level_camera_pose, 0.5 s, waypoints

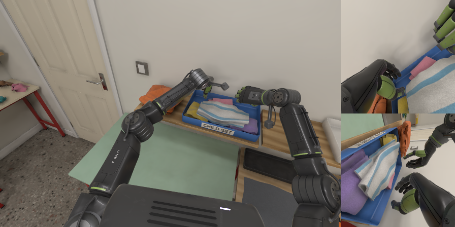R 360 484 624, 32 68 66, -90 0 43, 30, tips 15 24 124, 21 69 125, 4 69 125, -12 70 121, -28 72 109. L 188 488 703, 11 96 25, -41 28 -87, 30, tips 15 -24 125, 21 -69 126, 4 -69 125, -13 -70 121, -27 -72 109. Base. Camera 923, 0 67 75, 100 0 0
R590621406532568566410500543030t500500500i500500500m500500500r500500500l500500500 L547622426511596525459528413030t500500500i500500500m500500500r500500500l500500500 B500500500

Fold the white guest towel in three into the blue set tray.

R590607392532588535440490580030 L541607414516597518434524429030l499501499
